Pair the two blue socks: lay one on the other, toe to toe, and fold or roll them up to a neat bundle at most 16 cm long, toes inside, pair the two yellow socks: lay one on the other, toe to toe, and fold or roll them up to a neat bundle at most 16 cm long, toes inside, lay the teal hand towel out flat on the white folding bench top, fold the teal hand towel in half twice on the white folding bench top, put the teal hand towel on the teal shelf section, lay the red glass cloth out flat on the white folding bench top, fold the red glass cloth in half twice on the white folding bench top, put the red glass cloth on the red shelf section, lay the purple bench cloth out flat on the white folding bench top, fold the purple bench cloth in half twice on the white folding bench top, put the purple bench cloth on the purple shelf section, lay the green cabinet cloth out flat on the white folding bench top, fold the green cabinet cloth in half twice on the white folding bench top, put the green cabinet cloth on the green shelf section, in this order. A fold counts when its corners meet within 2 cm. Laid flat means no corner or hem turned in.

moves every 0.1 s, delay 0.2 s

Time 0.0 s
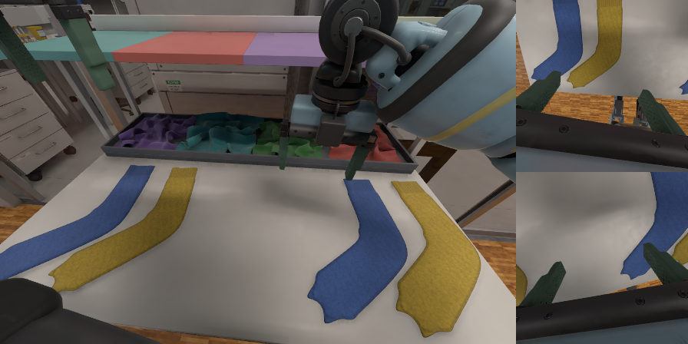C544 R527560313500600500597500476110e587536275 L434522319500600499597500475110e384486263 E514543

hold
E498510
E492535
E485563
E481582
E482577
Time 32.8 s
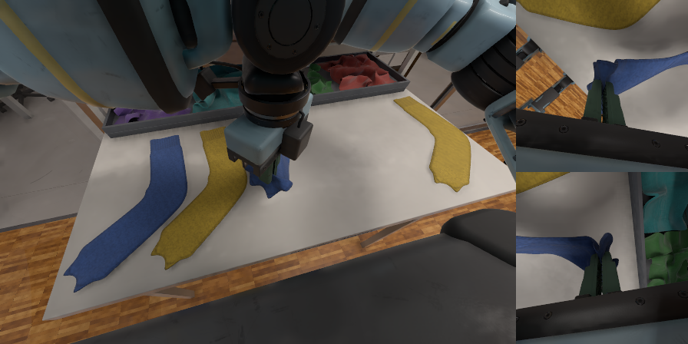C555 R514563353495598519476480595004e585528311 L504564292501600500560499580004e429514278 E486554

B500511500
B500511500
B500511500
B500510500
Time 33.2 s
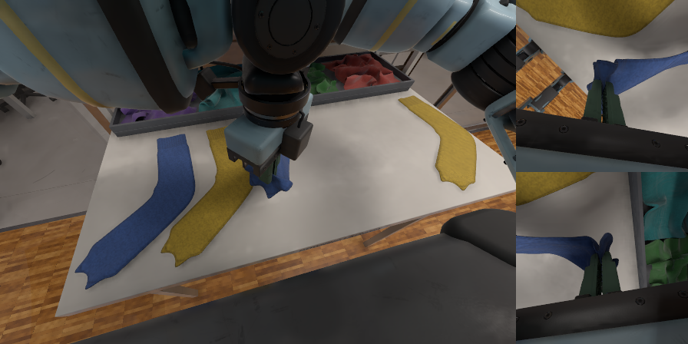C555 R514563353495598519476480595004e585528311 L504564292501600500560499580004e429514278 E486554

B500510500
B500510500
B500509500
B500508500
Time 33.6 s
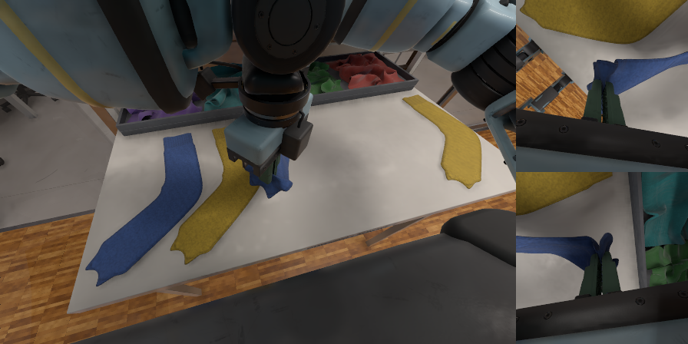C555 R513563353495598519476480595004e585528311 L504564292501600500560499580004e429514278 E486554

B500508500
B500508500
B500507500
B500506500
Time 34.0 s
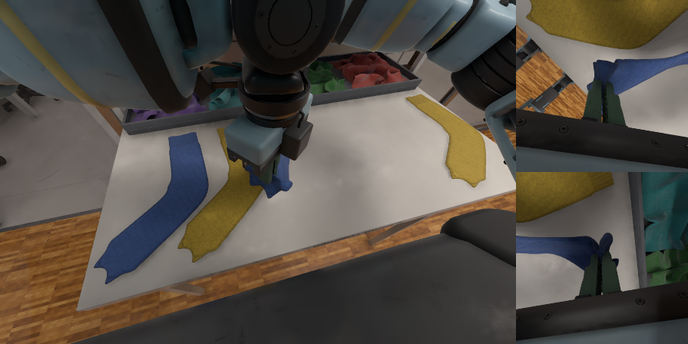C555 R513563353495598519476480595004e585528311 L504564292501600500560499580004e429514278 E486554

B500505500
B500504500
B500503500
B500502500
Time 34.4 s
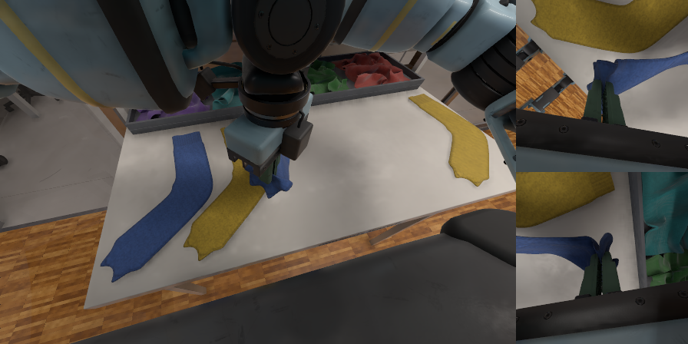C555 R514563353495598519476480595004e585528311 L504564292501600500560499580004e429514278 E486554

hold
hold
hold
hold
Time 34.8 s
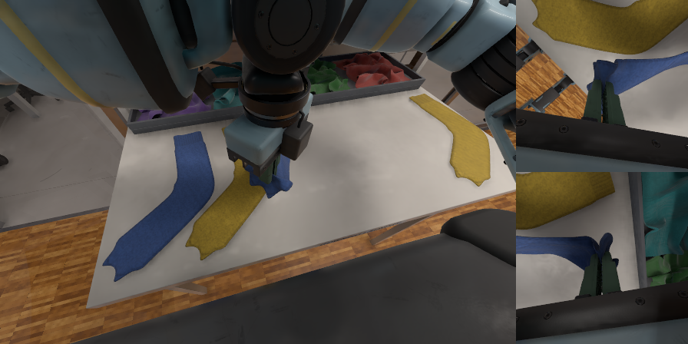C555 R514563353495598519476480595004e584528311 L504564292501600500560499580004e428514278 E486554

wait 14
E503500
E521500
E551500
E582500
E600500
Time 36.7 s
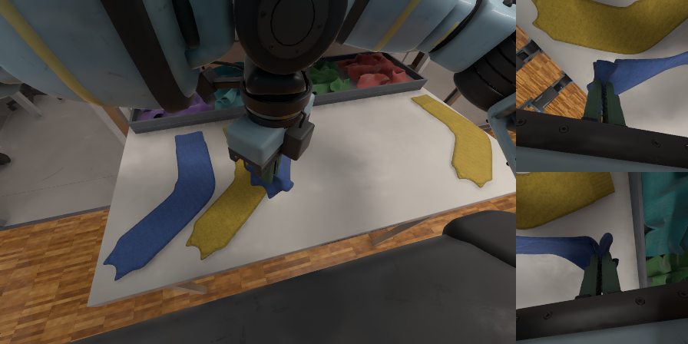C555 R516563353496598519478480596004e586528309 L505564292501600500561499579004e429514280 E487554

E599500
E576500
hold
hold
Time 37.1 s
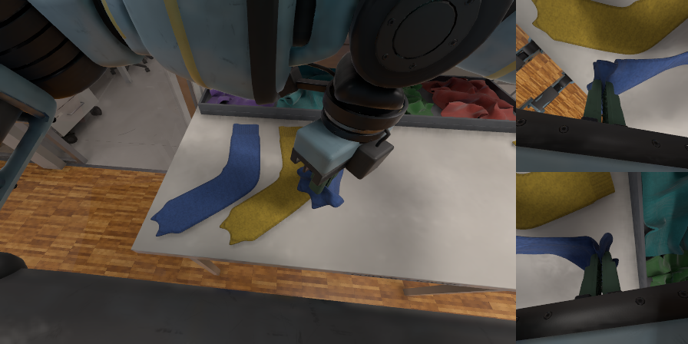C555 R560563339503598520515480597004e609528272 L527564286501600500586499551004e452514302 E508554

hold
hold
hold
hold
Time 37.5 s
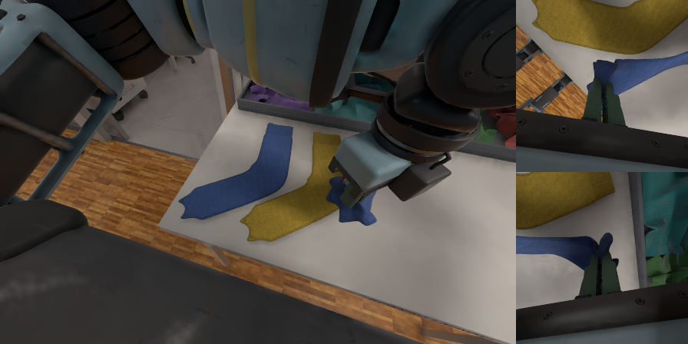C555 R575563328506598519529480594004e614528255 L535564281501600499593499538004e463514309 E517554

hold
E507496
E528484
E560465
E593445
E618430
E629424
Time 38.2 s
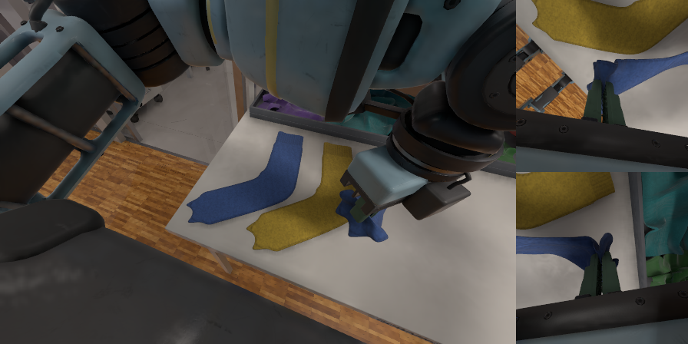C552 R584564320508598518538480590004e616529243 L540565277501600499596499528004e471515311 E523551

E624427
E603440
E568460
hold
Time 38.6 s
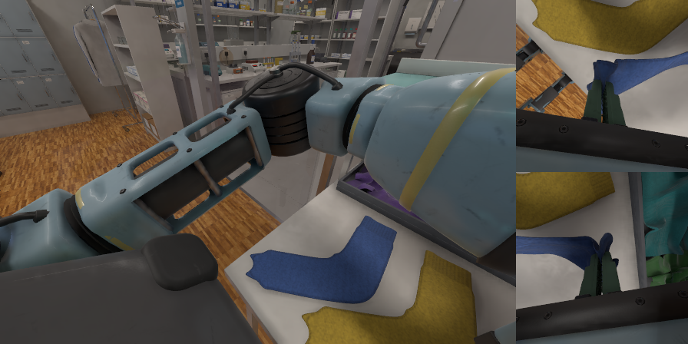C534 R618571263516598512578480560004e607536181 L558572248500600499597499477004e515521311 E552534

hold
hold
hold
hold
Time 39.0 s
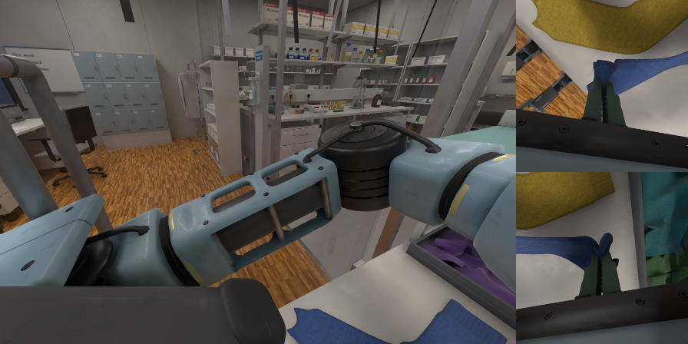C527 R623574234518598508590480540004e594539157 L561575233500600499590499455004e534525305 E566526

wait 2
E509488
E528465
E547441
E554432
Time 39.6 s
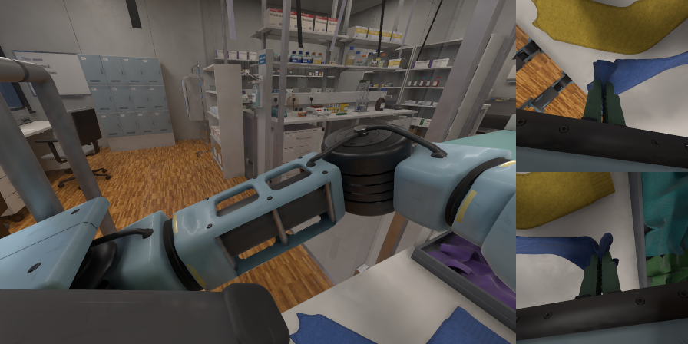C525 R623575232518598508590480538004e592539155 L561575232500600499589499454004e536525304 E567524

E543447
hold
hold
hold
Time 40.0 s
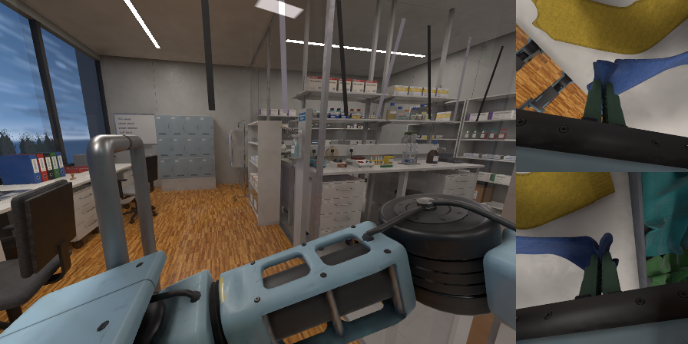C511 R622581207519598504596480519004e576545138 L561581219500600499578499437004e551531295 E578510

hold
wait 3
R499500498 L499500499 B501499501
R496500496500501500500 L497500498500501500500 B502498505
R494500493500502500500 L495500497500502500500 B504496510
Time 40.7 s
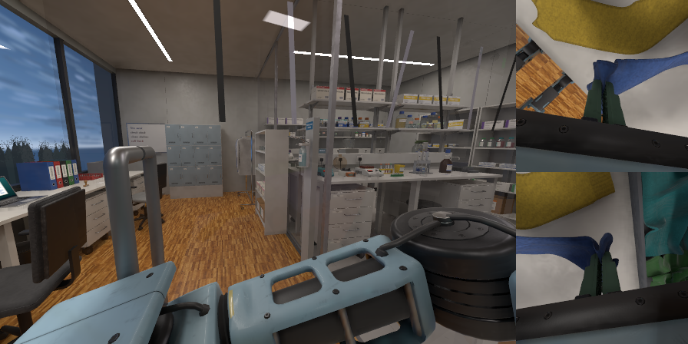C509 R621581204520598503596480517004e574546136 L561582218500600499576499435004e552532294 E580509

R492500490500503500500 L493500496500503500500 B506494514
R490500488500504500500 L491500495500504500500 B508492517
R488501486500504500500 L490500494500504500500 B509491519
R487500485500504500500 L489500494500504501500 B509491520
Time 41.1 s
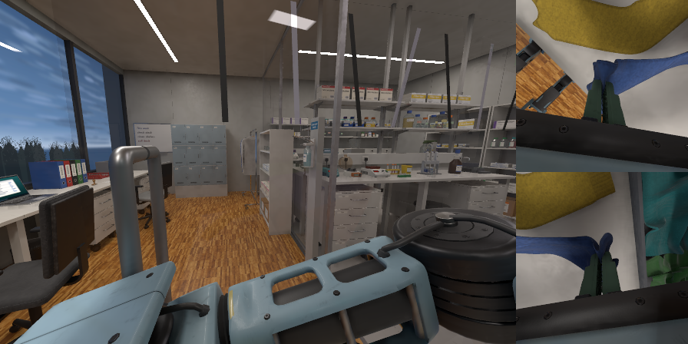C509 R618581201520598503597480514004e572546133 L559582217500600499574499433004e552532293 E580509

R486500486500504500500 L489500495500504501500 B509491520
R486500487500504500500 L489500495500504500500 B509491520
R488500488500503501500 L490500495500503500500 B508492518
R490500490500503501500 L491500496500503500500 B507494515
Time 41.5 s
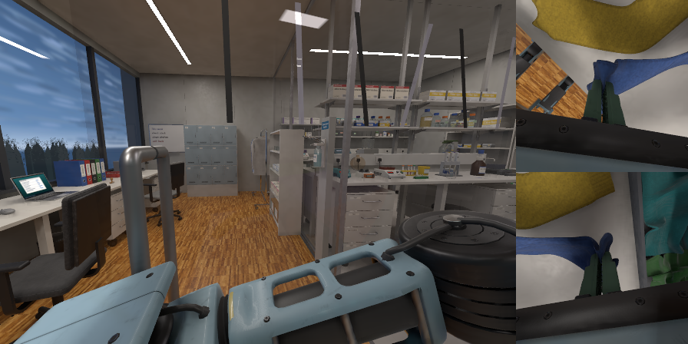C509 R612581195520598502598480508004e569547126 L554582214500600499570499428004e552532291 E580509

R492500494 L493500498 B505495511
R494499497500501500500 L496500500500501500500 B504497508
L498500499
R500500499
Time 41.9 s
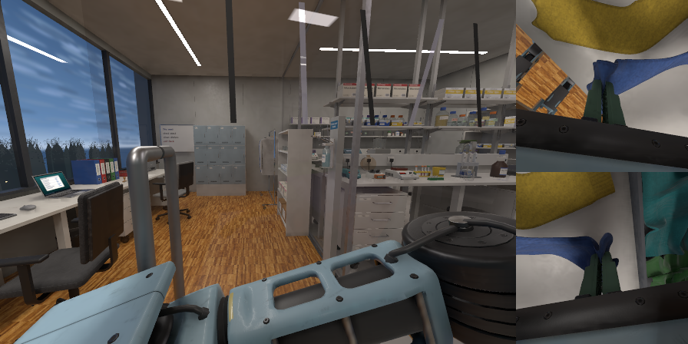C509 R608581191520598501598480504004e568547122 L551582213500600499567499426004e552531290 E580509

R500500500
hold
hold
hold
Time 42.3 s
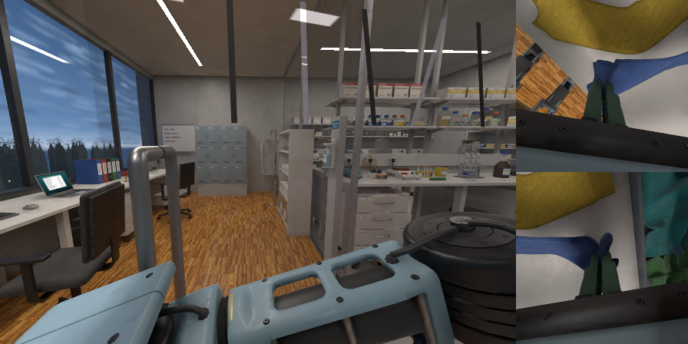C509 R608581191519598501598481504004e568548121 L550582213500600499567499426004e552531290 E580509

E493505
E472518
E441539
E408562
E379582
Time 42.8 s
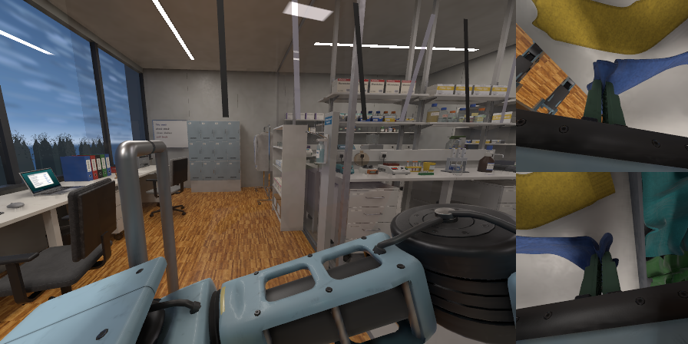C511 R610581197519598502598481510004e574547126 L551581216500600499571499430004e548531293 E576511

E360594
E351600
E355597
E371587
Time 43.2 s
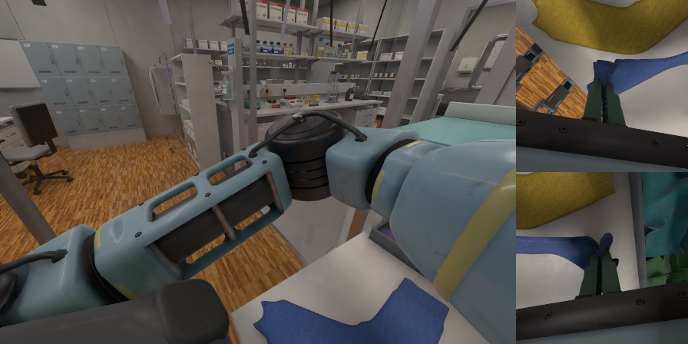C531 R610572255516598511581481556004e614538175 L550573242501600499596499473004e510522308 E547531

E398568
E433545
hold
hold
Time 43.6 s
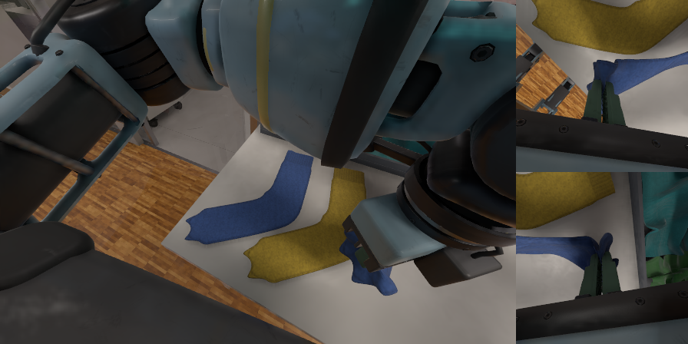C552 R580564311508598518540481589004e624531244 L534565269501600499596499526004e467514305 E516551

hold
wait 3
L499500500
R496500501 L495500501
R490500503 L490500502
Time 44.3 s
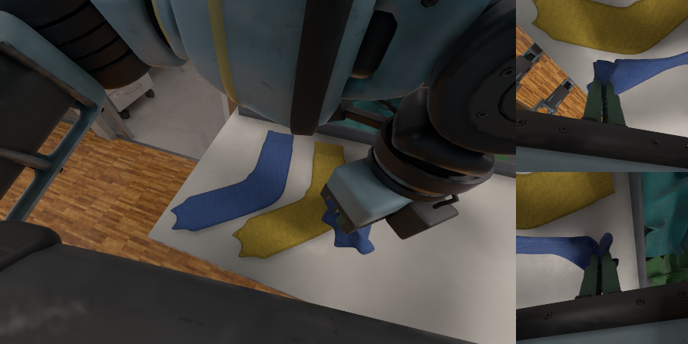C555 R573563318506598518533481592004e623529255 L531564273501600499594499534004e461513303 E512554

R481500506 L482501503
R474501508 L474501505
R467501510 L466500507
R461502511 L461500509
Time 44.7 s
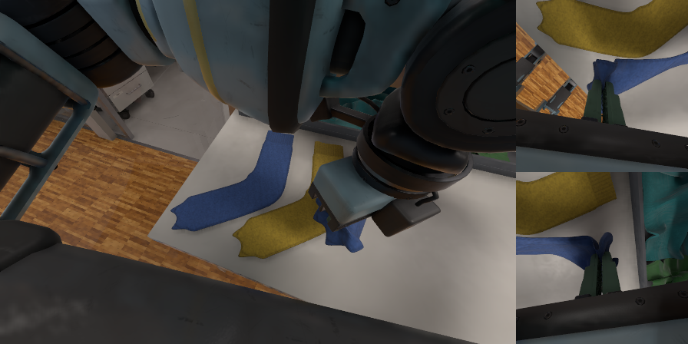C555 R569563319506598518533481592004e620529258 L527564273501600500594499534004e456514305 E512554

R458502512e471496524 L457501509
R457502513e468494523 L456501510e454503503
R456501513 L456501510e453502500
R456501513 L456501510
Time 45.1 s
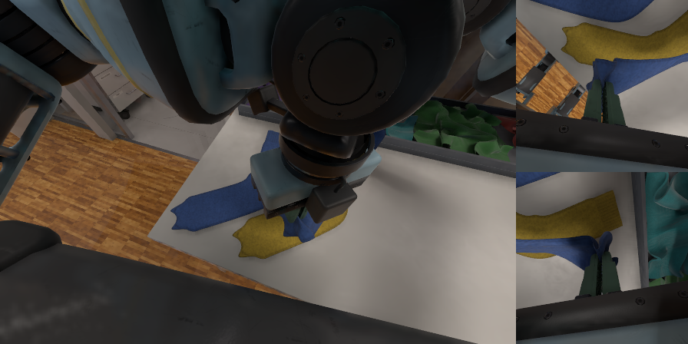C555 R553564324506598518533481592004e609528268 L511564277502600499594499534004e440515308 E512554

R459503512 L458502509
R511499496 L498501500
R529498491
hold
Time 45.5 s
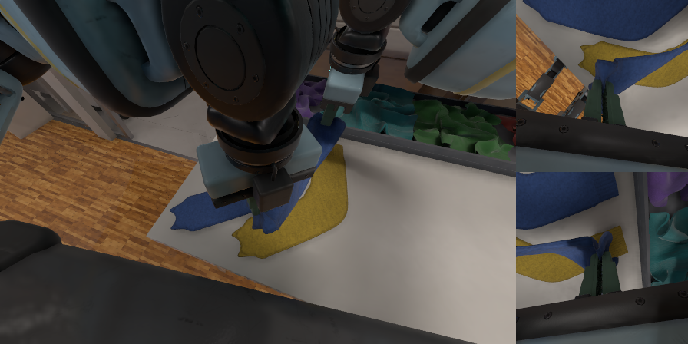C555 R535564329506598518533481592004e594526277 L501564279501600499594499534004e429515308 E512554

hold
hold
hold
L501500499500501500500
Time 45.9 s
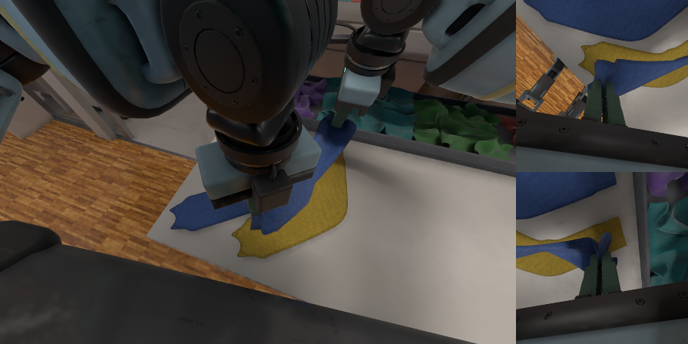C555 R542564327506598518533481592004e600527274 L500564279501600499594499534004e429515308 E512554

hold
hold
hold
hold
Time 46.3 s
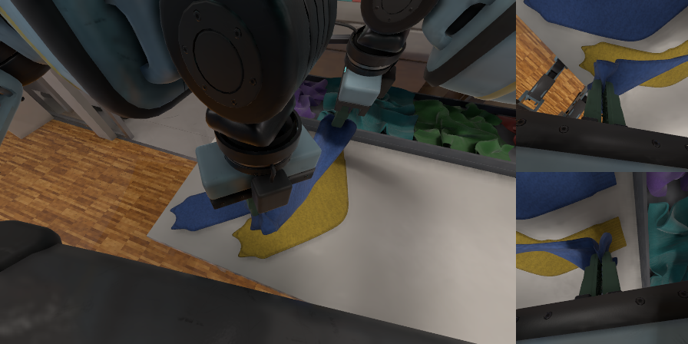C555 R542564327506598518533481592004e600527273 L500564279501600499594499533004e429516308 E512554

hold
hold
hold
hold
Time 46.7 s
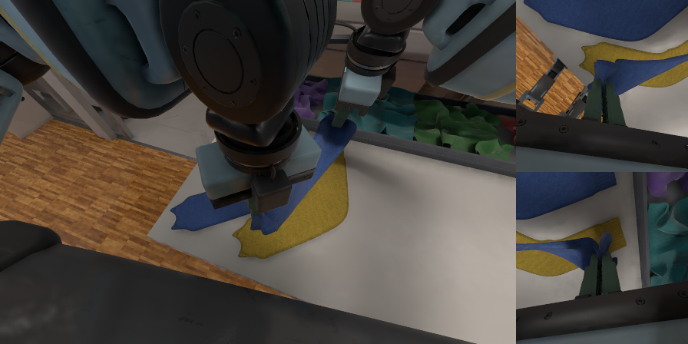C555 R542564327506598518533481592004e600527273 L500564279501600499594499533004e429516308 E512554

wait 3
R500502501 L501501502
R500504501 L501504504
R501507501 L502508506
R501509502 L502510508
R501511502e501503500 L503511509
R500512503e500501500 L503512510
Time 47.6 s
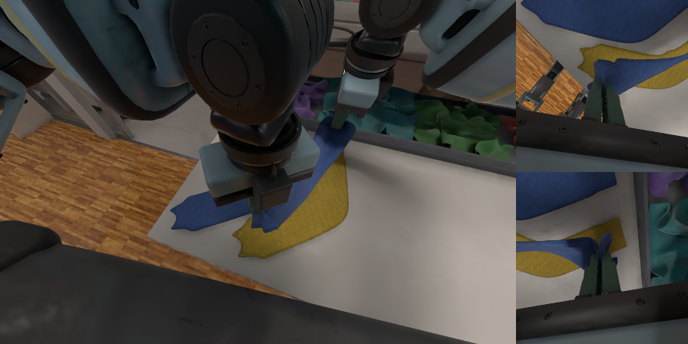C555 R542565327506598518533481592004e600528273 L501566280501600499594499533004e429517308 E512554

R501512502e501504500 L504512510
R501510502 L503511509
R501509501 L502509507
R501504502 L501504505
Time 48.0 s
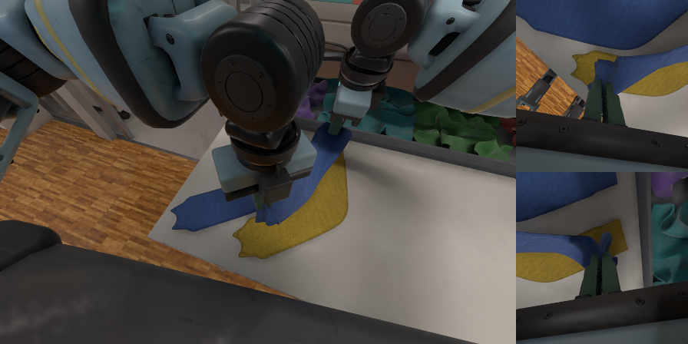C555 R542570328506598519533480592004e601530274 L502571285501600499594499533004e429520309 E512554

hold
R500501500 L500501501
hold
hold
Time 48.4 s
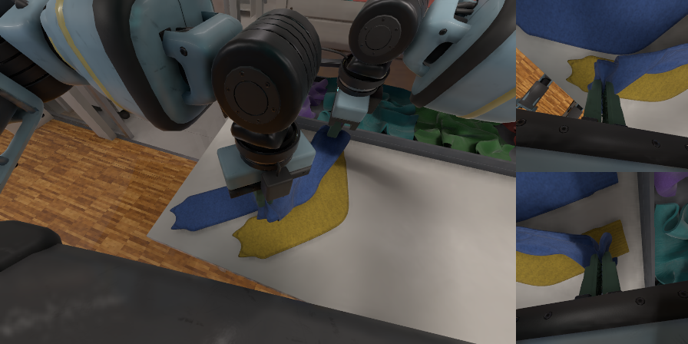C555 R543573329506598518533481592004e601531273 L503573287501600499594499533004e429522309 E512554

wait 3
E512492
E538476
E571454
E604433
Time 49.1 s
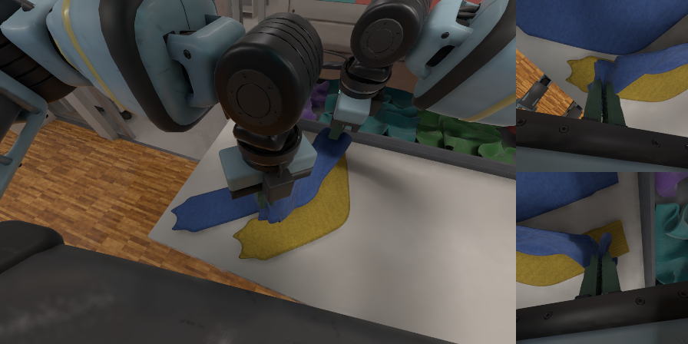C554 R545573327507598518535481592004e602531271 L504574286501600499595499531004e431522311 E513553

E628417
E639410
L500500499 E635412
E618423
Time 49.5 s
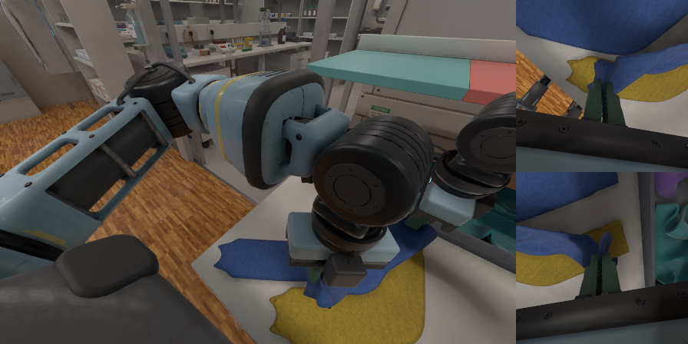C538 R582579296514598514571481568004e609537221 L527580276501600499599499488004e471528329 E538537

E588442
E552466
hold
hold
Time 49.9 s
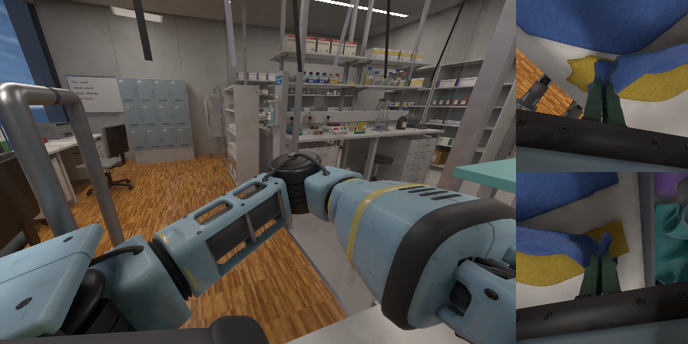C520 R604586249519598506594481527004e594545169 L547587256500600499582499443004e522536329 E566519

hold
hold
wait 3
R500500499 L501500501 B500499502
R500500498500501500500 L501500501500501500500 B500496505
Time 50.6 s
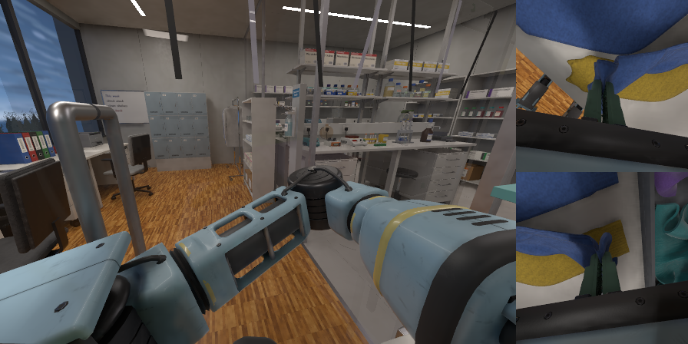C518 R605587243519598505596481522004e591545164 L548588254500600499579499439004e528536328 E569517

R501500498500502500500 L501500501500502500500 B499493509
R501500497500503500500 L501500501500502500500 B499491512
R500500496500503500500 L501500502500503500500 B499489515
R500500496500503500500 L501500503500504500500 B499487517
